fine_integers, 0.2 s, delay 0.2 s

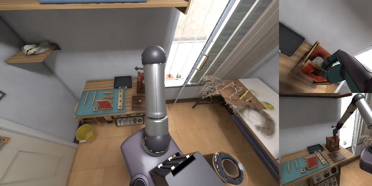R 622 -270 256, 0 0 -100, 89 -47 0, 1, tips 15 37 124, 23 53 126, 6 54 125, -10 42 56, -22 42 51. Camera 10 118 913, 54 -28 -79, -46 -89 0
62166,-26956,25578,-26885,-16242,-61,105,1516,3740,12378,2332,5336,12559,601,5353,12480,-1006,4209,5613,-2199,4237,5090

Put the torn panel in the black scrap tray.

62176,-27007,26788,-26885,-16242,-56,0,1706,5300,11762,2147,4467,12225,547,4579,12095,-1056,4161,5676,-2164,4238,5075
